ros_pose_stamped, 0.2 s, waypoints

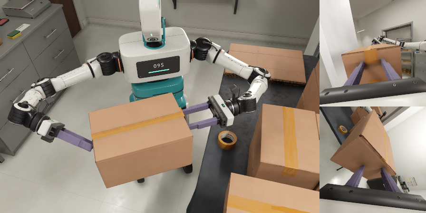R 545 -318 503, 39 81 -44, 69 6 72, 63. L 508 34 507, 10 -99 0, -99 -10 0, 64. Base. Camera 1137 -138 1248, -69 9 -71, 18 98 -6
right_pose: {position: {x: 0.5448, y: -0.3182, z: 0.5029}, orientation: {x: -0.436, y: -0.728, z: -0.527, w: 0.051}}
right_gripper: {position: 0.0628}
left_pose: {position: {x: 0.5084, y: 0.0339, z: 0.5065}, orientation: {x: 0.526, y: -0.475, z: 0.524, w: 0.473}}
left_gripper: {position: 0.0642}
base: {forward: 0.0000, left: 0.0000, turn_left: 0.000}

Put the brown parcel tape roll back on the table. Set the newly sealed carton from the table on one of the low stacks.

right_pose: {position: {x: 0.5418, y: -0.3014, z: 0.5042}, orientation: {x: -0.428, y: -0.729, z: -0.531, w: 0.063}}
right_gripper: {position: 0.0639}
left_pose: {position: {x: 0.5068, y: 0.0215, z: 0.5060}, orientation: {x: 0.522, y: -0.475, z: 0.526, w: 0.475}}
left_gripper: {position: 0.0640}
base: {forward: 0.0060, left: 0.0000, turn_left: 0.040}
